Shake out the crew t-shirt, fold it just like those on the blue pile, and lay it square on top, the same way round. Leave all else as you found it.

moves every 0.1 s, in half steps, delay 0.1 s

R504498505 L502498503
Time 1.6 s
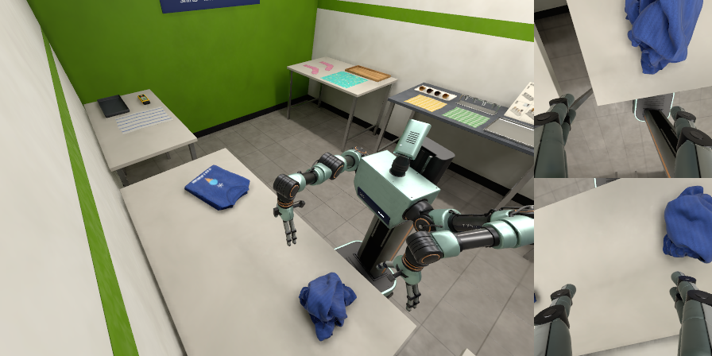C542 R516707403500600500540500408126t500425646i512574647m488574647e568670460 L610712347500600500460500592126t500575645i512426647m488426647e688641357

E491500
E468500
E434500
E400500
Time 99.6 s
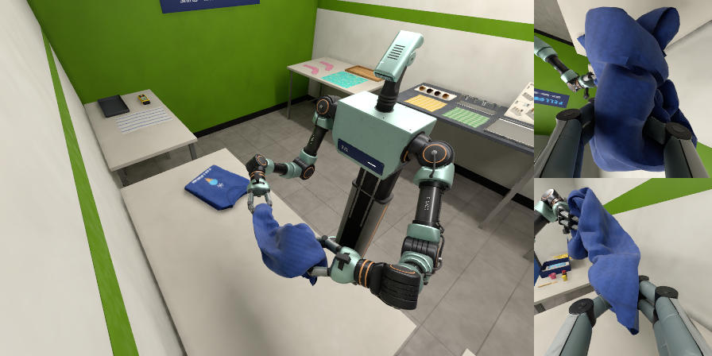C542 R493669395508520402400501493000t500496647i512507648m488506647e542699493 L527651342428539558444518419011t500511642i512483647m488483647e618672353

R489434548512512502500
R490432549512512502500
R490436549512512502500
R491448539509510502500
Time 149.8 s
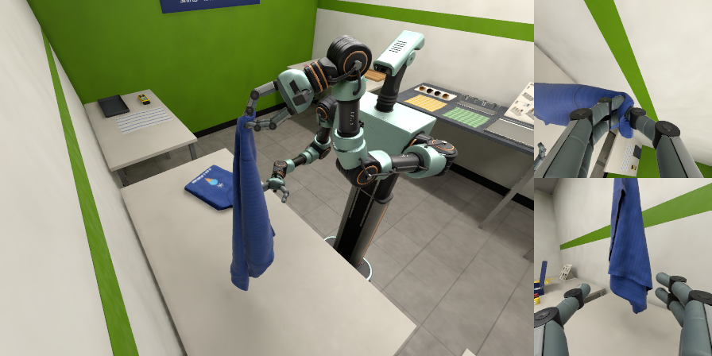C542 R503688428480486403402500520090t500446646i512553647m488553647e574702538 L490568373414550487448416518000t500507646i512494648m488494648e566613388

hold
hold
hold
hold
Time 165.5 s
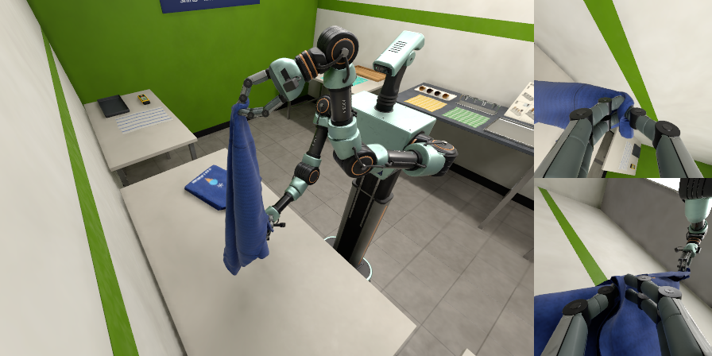C542 R500684386508427432505432573000t500492646i512509647m488509647e548695477 L486565383414550487448416518000t500507646i512494648m488494648e564610395

Rt500506499i500494499m500494499
Rt500504499i500493499m500493499
Rt500513494i500489495m500490495
Rt500524486i500480490m500481490
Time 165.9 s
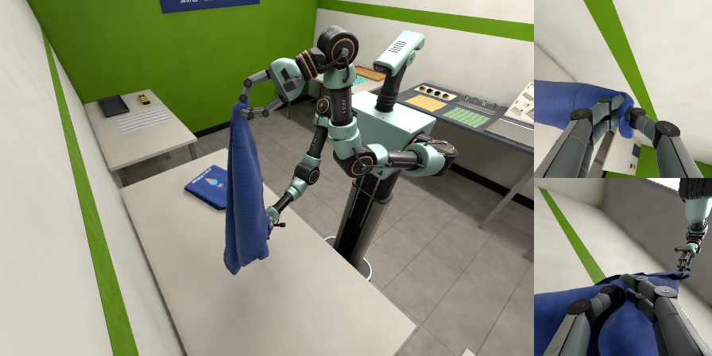C542 R500684386508427432505432573000t500493647i512506648m488506648e548695477 L486565383414550487448416518000t500507646i512494648m488494648e564610395

Rt500533478i500473484m500474485
hold
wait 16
R500492513504498491500 L510492493493502502500
R498486523508494483500 L518488483486504505500
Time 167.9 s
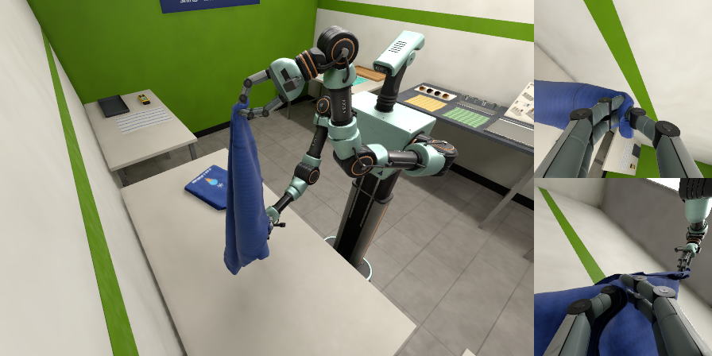C542 R500684386508427432505432573000t500494646i512505647m488505647e548695477 L486565383414550487448416518000t500507646i512494648m488494648e564610395

R496482532507492480500 L522488477484506505500
R496480532507492480500 L524488478484506505500
R494480531507494480500 L521490476484506505500
R492480531508494479500 L521490476484506505500
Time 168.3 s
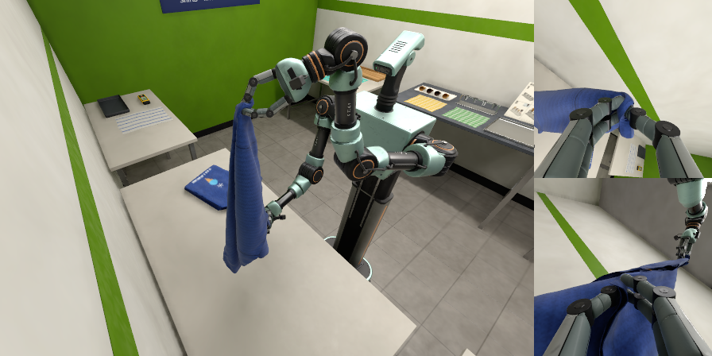C542 R498682391503430428493428569000t500494646i512505647m488505647e555700484 L489563379412546486452417529000t500507646i512494648m488494648e565611393

R490480530507494480500 L522490474484506505500
R490478533507492480500 L525492474482506504500
R490476533507492480500 L525492476482506504500
R489476532507494480500m500476486 L525494474484506505500
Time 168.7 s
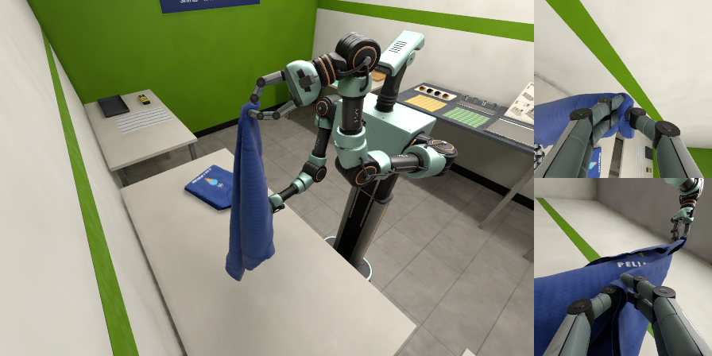C542 R496678397497435424479427564000t500494646i512505647m488504647e560703491 L493562374410541484456420540000t500507646i512494648m488494648e566614389

R486476532507494480500 L525494474484506505500
R486474532507494480500 L526496472484506505500
R485472534508492479500 L526498472482506504500
R485472534508492479500 L526498472484506505500
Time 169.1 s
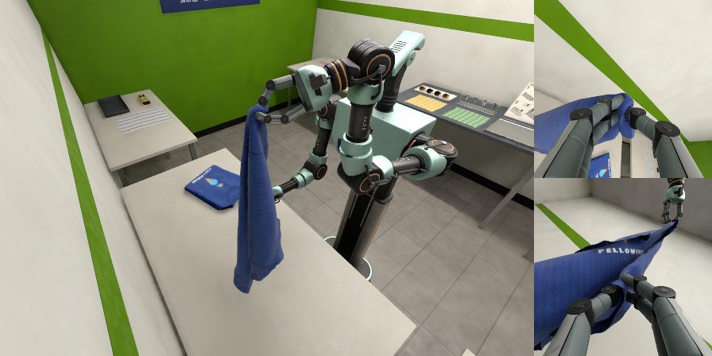C542 R492673404491441420464427558000t500495646i512505647m488504647e562705500 L498561367408536484461424553000t500507646i512494648m488494648e567618383

R483468532507492480500 L528500473484506505500
R483468532507494480500 L529502472484506505500
R482466531507494480500 L526502472482506504500
R482466531507494480500 L526504472482506504500
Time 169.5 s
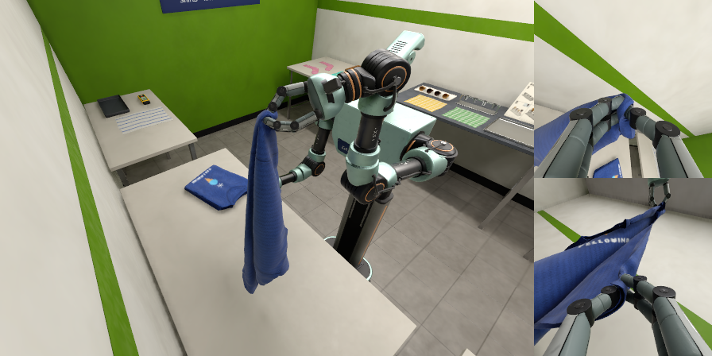C542 R489668410488446417452430552000t500495646i512505647m488504647e560706506 L502561362406531484466429562000t500507646i512494648m488494648e569621378

R480462530507494480500 L528506473484506505500
R478462529508494479500 L529508472484506505500
R480460527507492480500 L526510472484506505500
R480460527507492480500 L526510472484506505500
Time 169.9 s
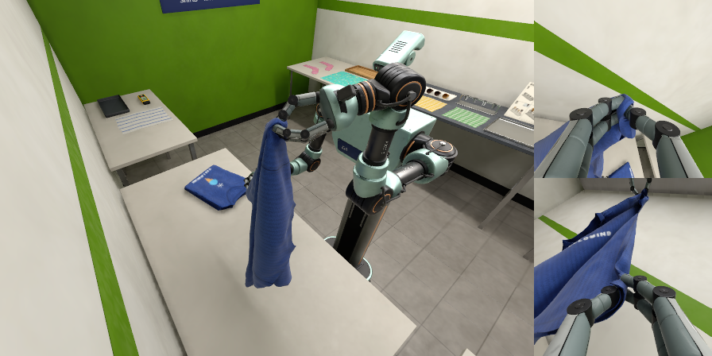C542 R484661416484453413440434546000t500495646i512505647m488504647e555705515 L507563356405526484470436571000t500507646i512494648m488494648e573625372

R478458526507494480500 L525512474484506505500
R476456525508494479500 L526512475482508504500
R478454523507494480500 L525514476482508504500
R479454522507494480500 L525516476484506505500
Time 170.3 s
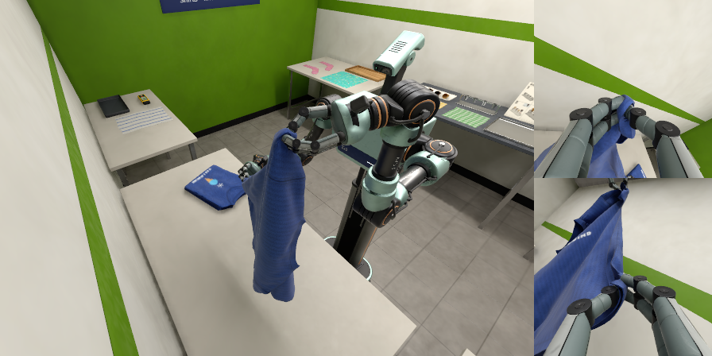C542 R479652421483462409428442538000t500495646i512505647m488504647e543700526 L512566349403521486477446581000t500507646i512494648m488494648e579632364

R477454520508492479500 L524516478484506505500
R477452518508492479500 L524516478484506505500
R478452516507494480500 L523516480484506505500
R478452516507494480500 L522518481484506505500
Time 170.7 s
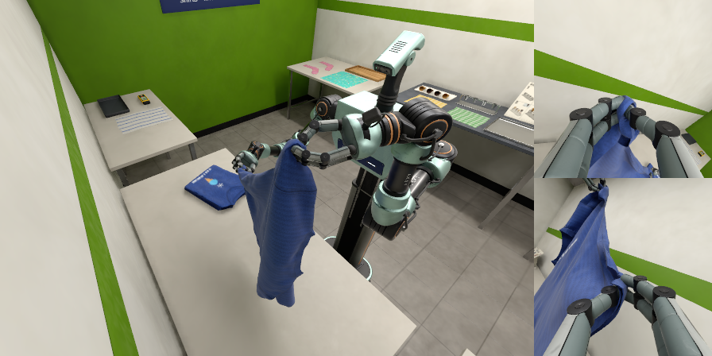C542 R473643425483470406418451531000t500495646i512505647m488504647e532693534 L516569345402516488482455587000t500507646i512494648m488494648e586639358

R479452514508494479500 L522516481482506507500
R479452512508492479500 L519516482484506505500
R480452510507492480500 L519518484482508504500
R478452509507494480500 L518518486482508504500
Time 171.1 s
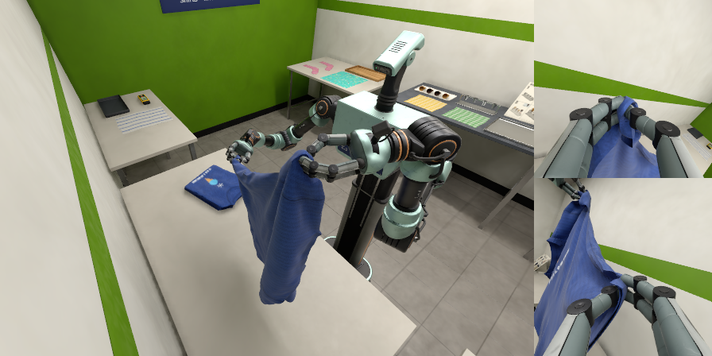C542 R469634427484478404411462524000t500495646i512505647m488504647e522684537 L520573341401511490487465593000t500507646i512494648m488494647e593645353

R480452507508494479500 L516518485484506505500
R481454506508494479500 L515516486484506505500
R482454504507492480500 L516516489484506505500
R482452504507492480500 L514516491482506507500
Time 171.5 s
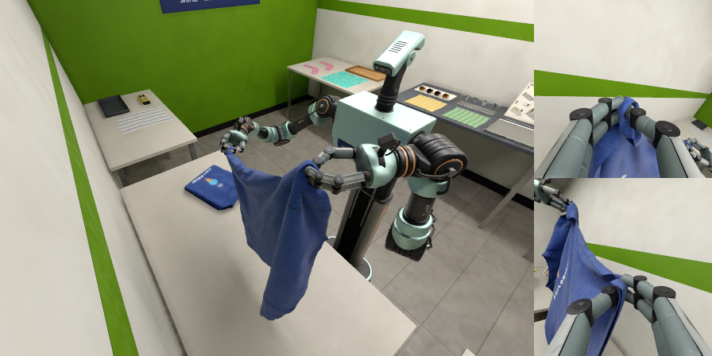C542 R464626428485485402406472518000t500495646i512505647m488504647e515679537 L522577338401508494492475596000t500507646i512494648m488494647e599648350

R483454502507492480500 L513514492484506505500
R483456500508494479500 L512514491482506504500
R483456500510494480500 L512512491484506505500
R483456500510494480500 L512512491484506505500
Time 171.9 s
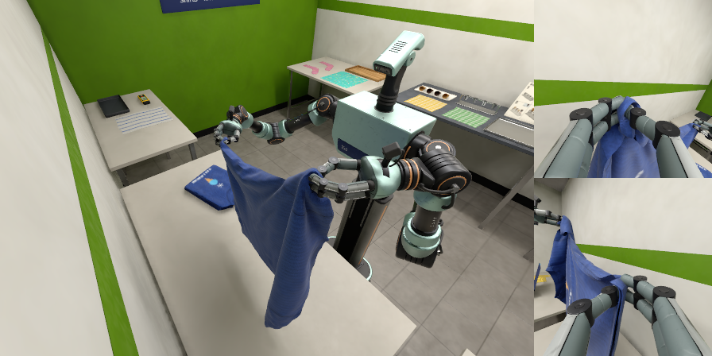C542 R460617428489492401402485512000t500495646i512505647m488504647e508673531 L524580336400504497497486599000t500507646i512494648m488494647e606653347

R484458498507492480500 L512512494484508505500
R487462498506494482500 L511510496484506505500
R493472500504496488500 L507506498489504504500
hold
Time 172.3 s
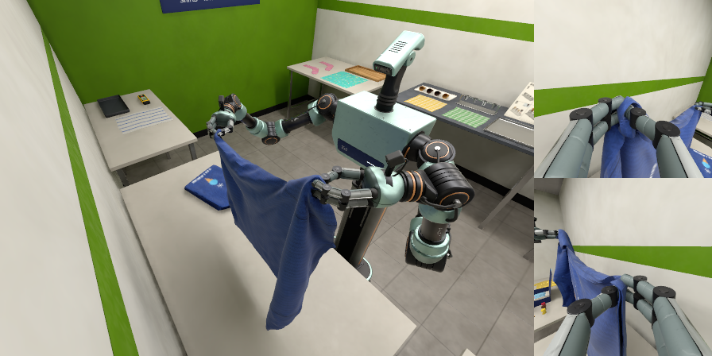C542 R456609427494499400400500506000t500495646i512505648m488504647e501666522 L526583334400500501501499600000t500507646i512494648m488494647e614656346

hold
R502498504500500500500
hold
hold
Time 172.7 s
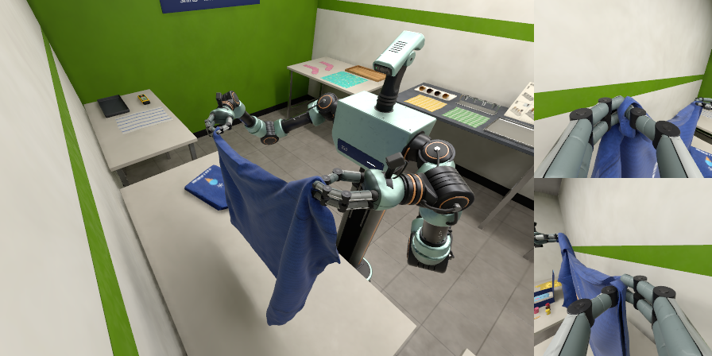C542 R456608428494500400400501506000t500495646i512505648m488504647e501666522 L526583335400499502502500600000t500507646i512494648m488494647e614656346

hold
hold
hold
L503498502
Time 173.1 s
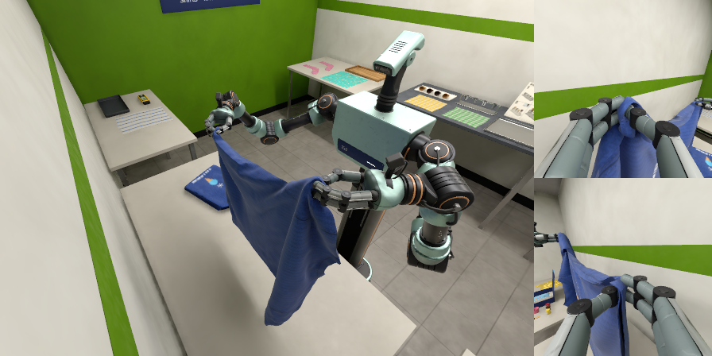C542 R456608427494500400400501506000t500495646i512505648m488504647e501666521 L526583334400499502502499600000t500507646i512494648m488494647e614656346

hold
hold
L503498500
hold
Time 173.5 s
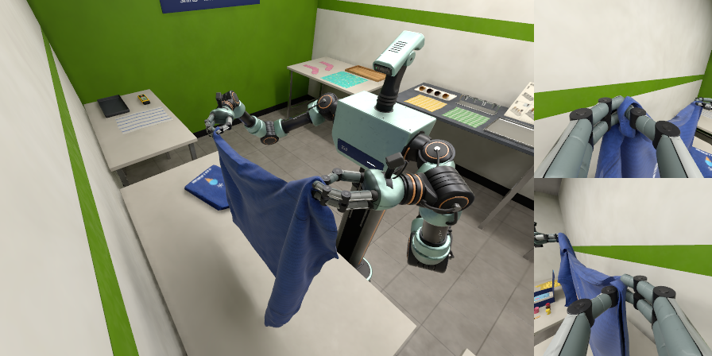C542 R456608427494500400400501506000t500495646i512505648m488504647e501666521 L526583334400499502502499600000t500507646i512494648m488494647e614656346

hold
L503498502
hold
hold
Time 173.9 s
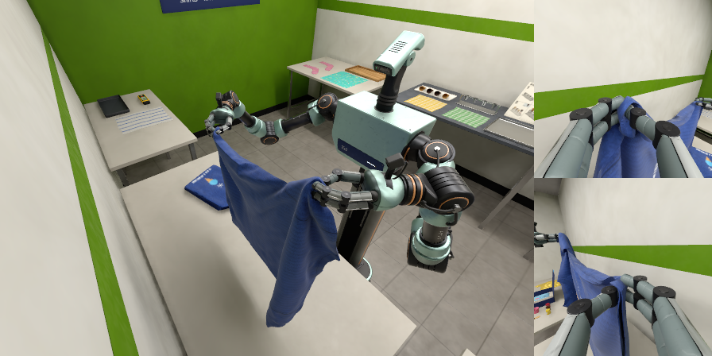C542 R456608427494500400400501506000t500495646i512505648m488504647e501666521 L525583334400499502502499600000t500507646i512494648m488494647e614656346

hold
hold
hold
R499490504 L504506495
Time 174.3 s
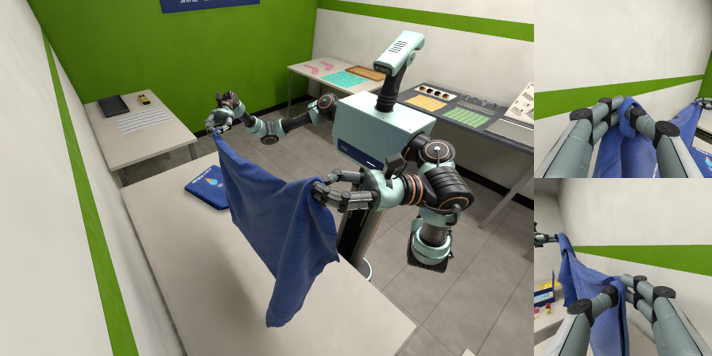C542 R456608427494500400400501506000t500495646i512505648m488504647e501666521 L525583334400499502502499600000t500507646i512494648m488494647e614656346

R495482504500502500500 L506516489498502499500
R492476504 L508522483
R493478502500502500500 L508522483500502500500
R494478505500502500500 L508524483500502500500
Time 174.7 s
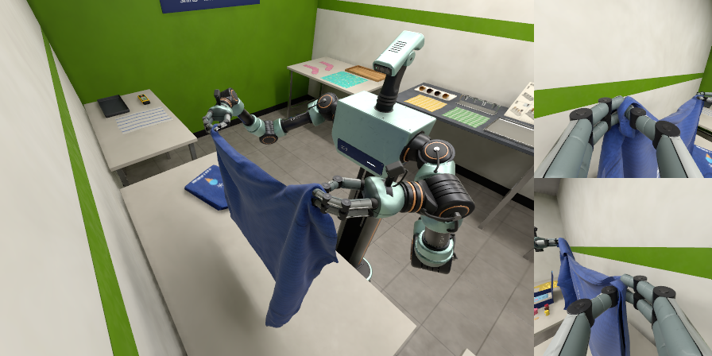C542 R454605428493500400400501507000t500495646i512505648m488504647e500664520 L526588331400500503503500600000t500507646i512494648m488494647e618658345

R494478505 L506522485
R492478507500502500500 L505520486499504502500
R491476506500504500500 L505522486
R491478506 L505522486500502500500
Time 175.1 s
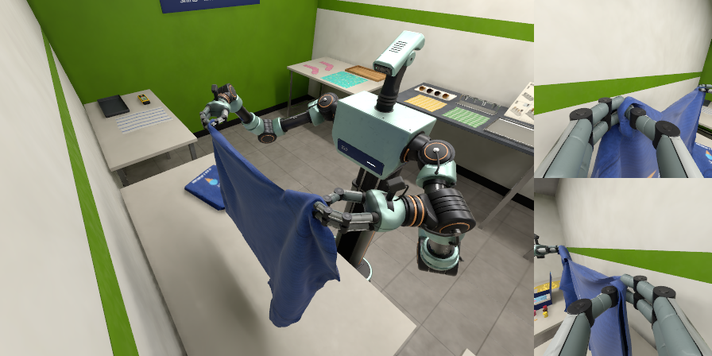C542 R452601429492500400400501508000t500495646i512505648m488504647e498661518 L527593328400500505505500600000t500507646i512494648m488494647e622660345

R494478505500502503500 L505520486
R496486505 L506512492
L504504498500502500500
L503498502
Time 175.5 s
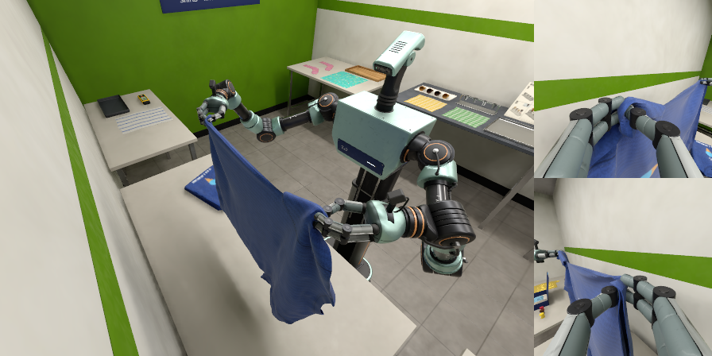C542 R450598429491500400400499509000t500495646i512505648m488504647e497659517 L527596326400500506506500600000t500507646i512494648m488494647e625661344

R503498502
hold
hold
hold
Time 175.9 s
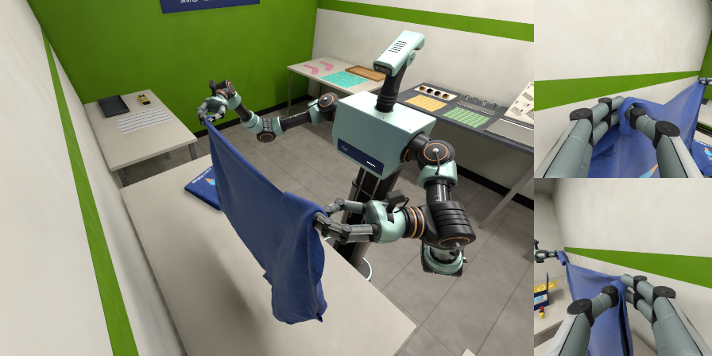C542 R450598429491500400400500509000t500495646i512505648m488504647e497659517 L527596326400500506506500600000t500507646i512494648m488494647e625661344

hold
hold
hold
hold
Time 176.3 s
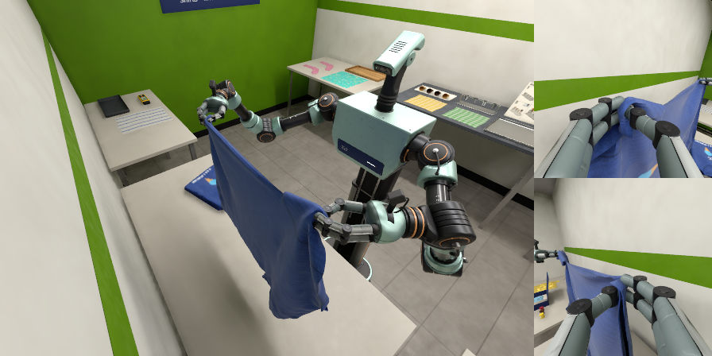C542 R451598429491500400400499509000t500495646i512505648m488504647e497659517 L527596326400500506506500600000t500507646i512494648m488494647e625661344

hold
hold
R519464512 L518464516
R536430522500500497500 L532430531
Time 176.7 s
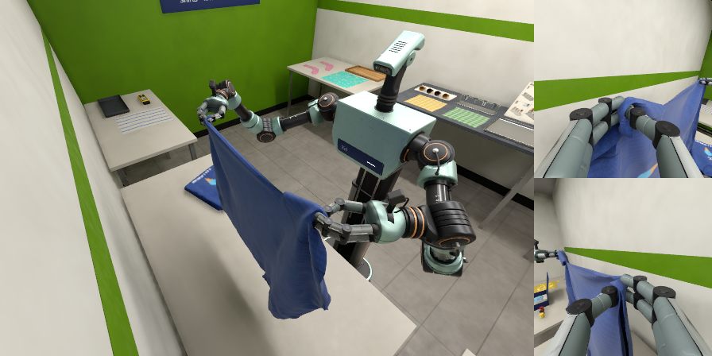C542 R451598429491500400400500509000t500495646i512505648m488504647e497659517 L527596326400500506506500600000t500507646i512494648m488494647e625661344

R547408530 L543406540
R544414531 L542414534
R529444522 L529444522
R505490504 L505490504
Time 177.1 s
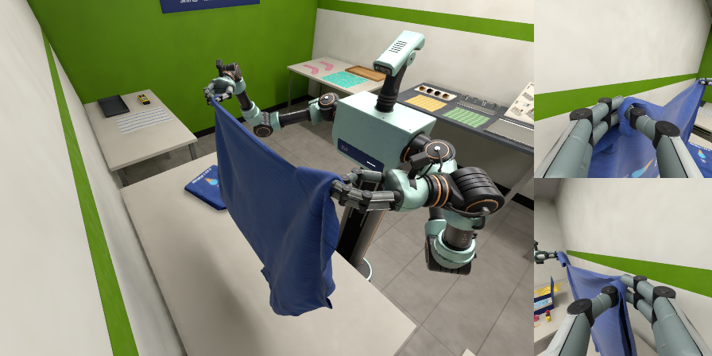C542 R459581435491500400400501509000t500495646i512505648m488504647e494650517 L535578333400500506506500600000t500507646i512494648m488494647e623651341

R462566471 L460564470
R425626444 L425626444
R414650435 L415650434
R429628444 L429628444
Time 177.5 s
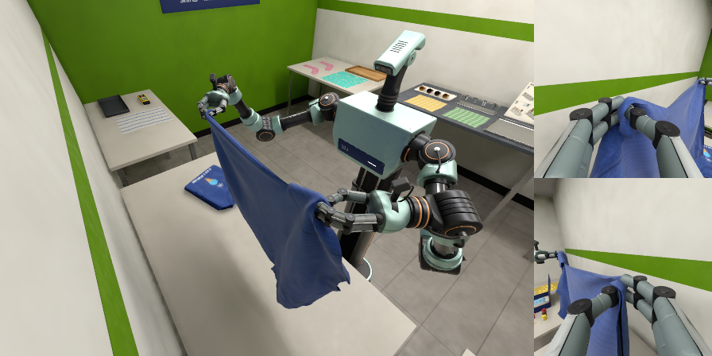C542 R447601426491500400400501509000t500495646i512505648m488504647e497660512 L523599324400501506506500600000t500507646i512494648m488494647e621662346

R466572472 L463572472499498502500
R500512500 L500512500
R542436534 L545436534
R574380558 L577380558
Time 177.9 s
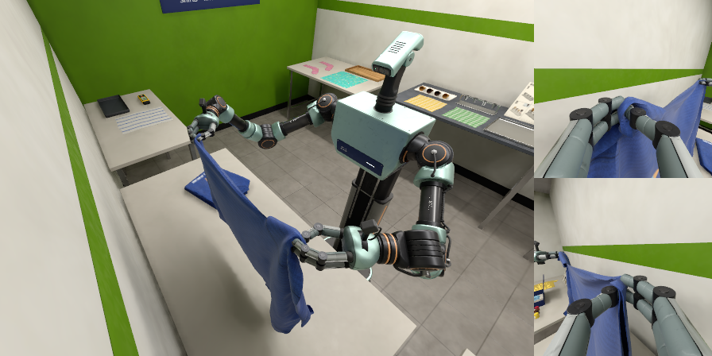C542 R444607423491500400400501509000t500495646i512505648m488504647e498663512 L519604321400500506506500600000t500507646i512494648m488494647e621665348

R587350568 L588350566
R579358562 L580358560
R548410536500500500500 L548410536
R510478507 L510478507
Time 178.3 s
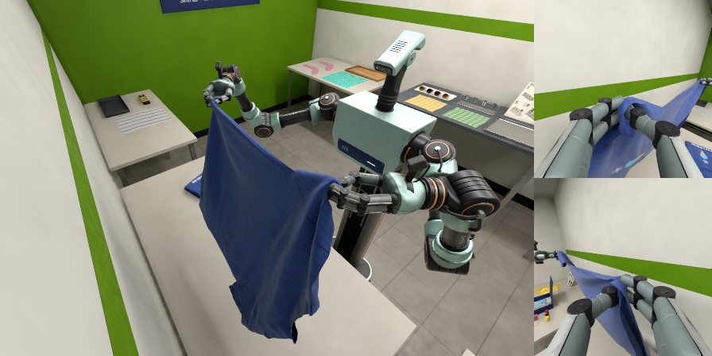C542 R459582434490500400400500510000t500495646i512505647m488504647e494653517 L534579333400500505505501600000t500507646i512494648m488494647e623653342

R460564470 L460566467
R423628442 L424628441
R415652434 L415650434
R431628446 L430626447
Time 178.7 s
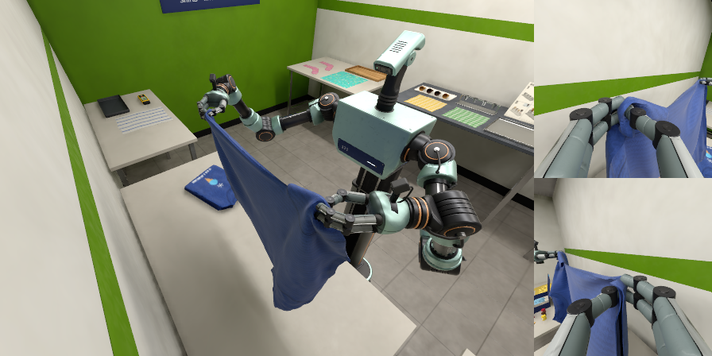C542 R447601425491500400400501509000t500495646i512505647m488504647e497660512 L522598324400500506506500600000t500507646i512494648m488494647e621662346

R465572474 L465574474
R497518498 L497518498
R526466522 L527466520
R544440535 L545438534
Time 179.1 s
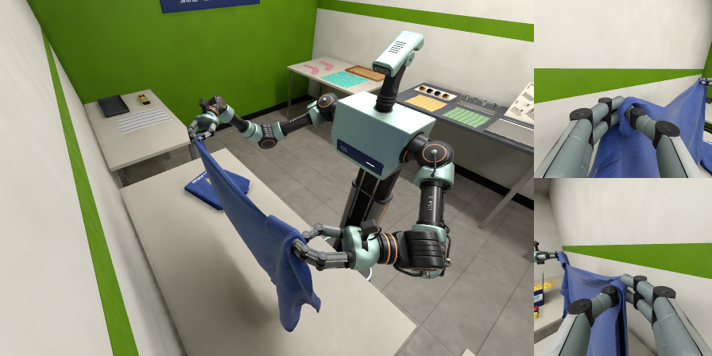C542 R443609423491500400400500509000t500495646i512505647m488504647e499663511 L519606321400500506506500600000t500507646i512494648m488494647e620666348

R547434538 L548434536
R542446531 L542446531
R525468516 L525470516
L511488506
